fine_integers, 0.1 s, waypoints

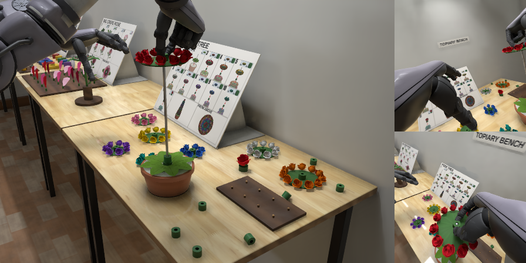R 488 -159 320, -16 34 -93, 93 36 -3, 3, tips 15 34 124, 22 59 125, 5 45 63, -12 43 56, -28 41 51. L 462 115 257, 45 -49 -75, -82 11 -56, 96, tips 15 12 123, 26 -105 124, 5 -106 125, -16 -106 122, -40 -102 103. Base. Camera 118 -824 468, 51 76 -39, 83 -56 0
48821,-15914,32050,-15821,-23040,-2675,324,1501,3369,12361,2151,5905,12520,500,4480,6277,-1178,4296,5602,-2782,4051,5080,46222,11476,25661,-17422,22903,-10909,9600,1505,1204,12307,2592,-10547,12442,500,-10624,12529,-1612,-10634,12168,-3973,-10205,10317,0,0,0

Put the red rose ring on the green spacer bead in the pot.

48875,-15831,29450,-15821,-23029,-2676,0,1769,4355,12067,2060,4841,12143,500,4431,6360,-1169,4304,5603,-2763,4061,5082,46198,11496,25656,-17423,22905,-10907,9600,1500,1194,12310,2591,-10540,12445,500,-10616,12531,-1611,-10632,12169,-3972,-10201,10319,-2,-25,1
